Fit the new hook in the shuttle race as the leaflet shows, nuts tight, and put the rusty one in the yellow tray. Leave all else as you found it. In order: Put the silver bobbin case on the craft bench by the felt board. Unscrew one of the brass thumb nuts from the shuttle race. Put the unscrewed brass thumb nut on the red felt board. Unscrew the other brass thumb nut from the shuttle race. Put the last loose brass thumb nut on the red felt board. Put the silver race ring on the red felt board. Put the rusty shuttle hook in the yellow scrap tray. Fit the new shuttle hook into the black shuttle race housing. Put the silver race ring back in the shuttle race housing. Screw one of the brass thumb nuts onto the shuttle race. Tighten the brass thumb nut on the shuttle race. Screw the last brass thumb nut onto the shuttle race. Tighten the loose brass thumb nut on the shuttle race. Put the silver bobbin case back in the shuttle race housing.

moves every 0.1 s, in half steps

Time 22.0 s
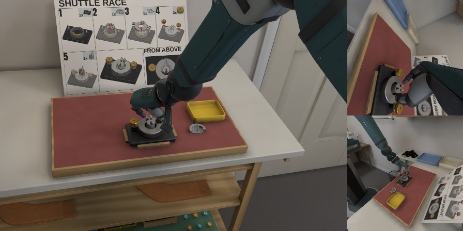C538 R495646438520590539411500545018t515524624i515570625m506544574e540525366

R499514498
R498512499
R498510499500500500500
hold
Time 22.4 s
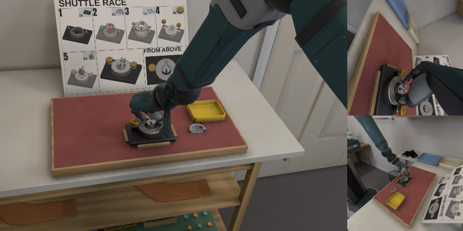C538 R495648438519590539411500545019t515523624i515570625m506544574e539527366

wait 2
R501506498i500501501
Rt501500501
Ri500502501
hold
Ri500502500
R500504500t501499500
hold
R500502500
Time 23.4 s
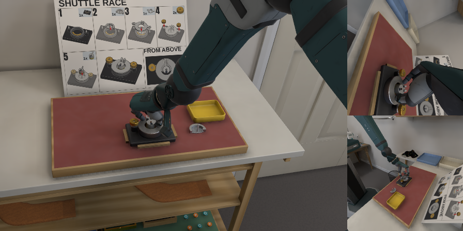C538 R495648438519590539411500545019t515524625i515571626m506543574e539526366

hold
hold
Rt501499500
hold
Rt501498500
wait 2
R501500498t501499500
R501500496
R501500496t501500500
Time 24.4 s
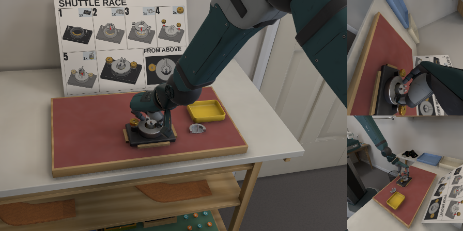C538 R495648437519590539411500545021t515522624i515572626m506543574e539526366

R503500497
Ri500499499
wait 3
Rt500505500i500497501
hold
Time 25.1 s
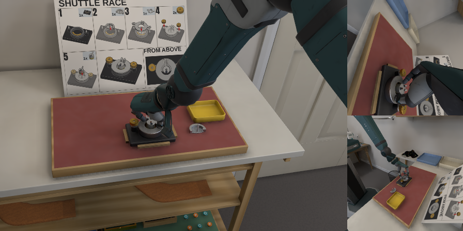C538 R495648437520590539411500545019t516523624i515570625m506543574e539526366

hold
Rt500504500i500494500
Rt500504500i500494500
Ri500493500
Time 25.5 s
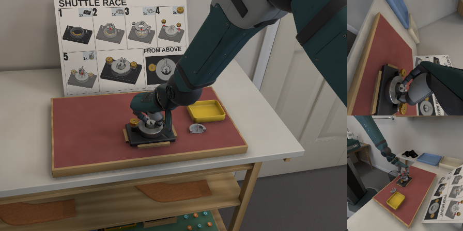C538 R495648437519590539411500545011t515528624i515565626m506543574e539526366

Rt500504500i501493500
Rt500502499i501495498
Rt500506498i501492497m500500498
Rt501510497i502489496m500500497
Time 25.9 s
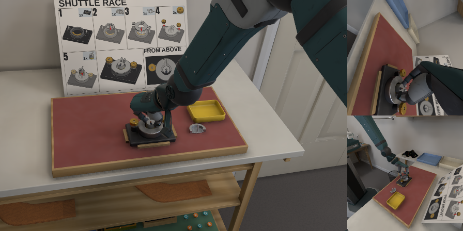C538 R495648437519590539411500545010t515529625i516563626m506543574e539526366

Rt501509498i501492498m500500497
R500500500t501510498i501492498m500500497
Rm500500497
Ri501491497m500500497
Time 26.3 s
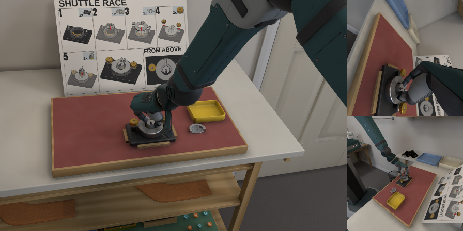C538 R495648437520590539411500545009t515529624i516562625m507544570e539526366

hold
R500498500m500500497
R500494500m500500497
R500492500t501510497m500500497
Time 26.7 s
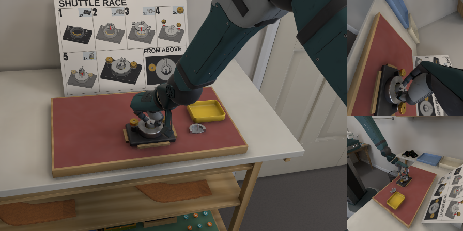C538 R495648437520590539411500545009t515529624i515562625m507544566e539526366

R500490500t501511497i502490497m500500497
R500488500
R500488500
R500488500t501510497i501490497m500501498
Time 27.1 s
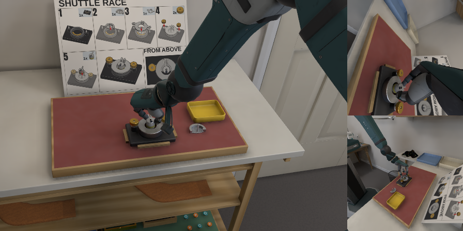C538 R495646437520590539411500545008t515530624i516562625m507544564e540524365

R500486500
R500484500
R500486500
R500488500
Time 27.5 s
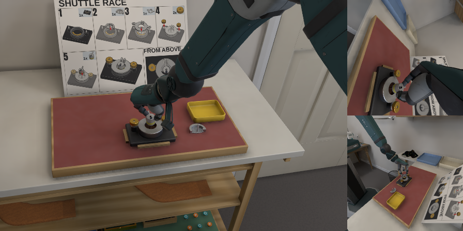C538 R495643437519590539411500545008t516530624i515562625m507545562e541522364

R501488498
R501488498
R500490500
R500490500
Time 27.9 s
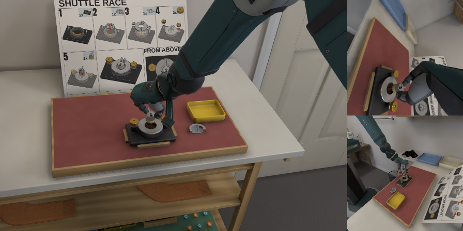C538 R495641437519590539411500545008t516530624i515562625m507545562e541521363

R500492500
hold
hold
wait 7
R503498497 B502500500
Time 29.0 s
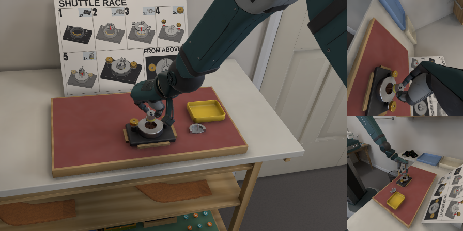C538 R495640437519590539411500545008t516530624i515562625m507545562e541520363

R504498493 B504500500
R507500492 B506500500
R508502488 B508500500
R511500482 B510500500
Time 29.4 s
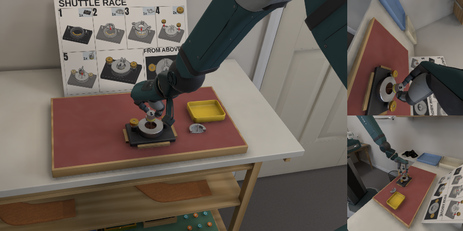C538 R495640437519590539411500545008t516530624i515562625m507545562e541519364

R512500481 B512500500
R515500477 B513500500
R515500475 B515500500
R516500473 B516500500
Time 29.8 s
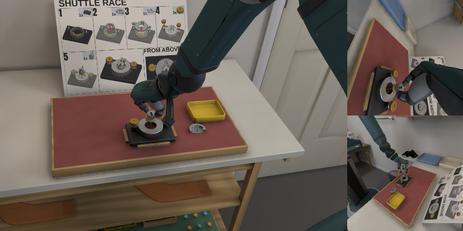C538 R495640437519590539411500545008t516530624i515562625m507545562e539516367

R516500473 B516500500
R519500472 B516500500
R519498472 B517500500
R519500472 B517500500
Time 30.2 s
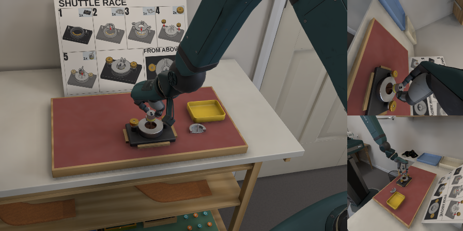C538 R495639437519590539411500545008t516530624i515562625m507545562e536513371

R516502473 B516500500
R515500475 B515500500
R515498477 B514500500
R514500479 B513500500
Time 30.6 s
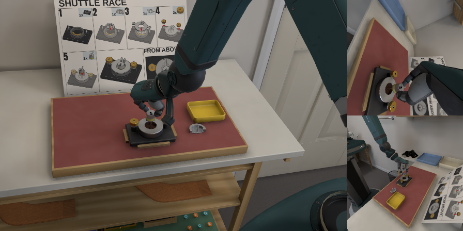C538 R495639437519590539411500545008t516530624i515562625m507545562e534511374

R514502481 B511500500
R510500486 B509500500
R508498488 B507500500
R505498491 B505500500
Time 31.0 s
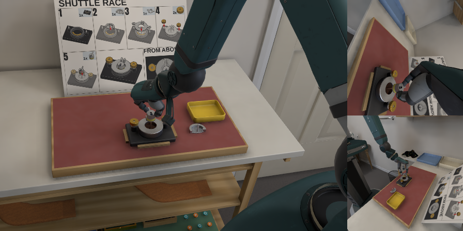C538 R495640437519590539411500545008t516530624i515562625m507545562e533510377

B503500500
hold
R501500498500500500500
hold
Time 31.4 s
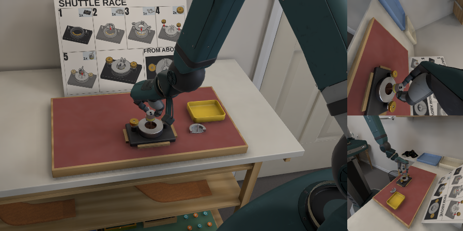C538 R495640437519590539411500545008t516530624i515562625m507545562e532510377

R500500500
hold
hold
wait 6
R481496493500496500500
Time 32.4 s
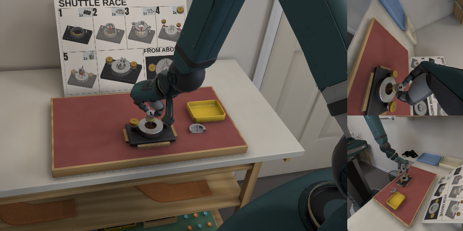C538 R495640437519590539411500545008t516530624i515562625m507545562e532510377

R461492483500490500500
R450490479500488500500
R450492479500488500500
R448494479500488500500
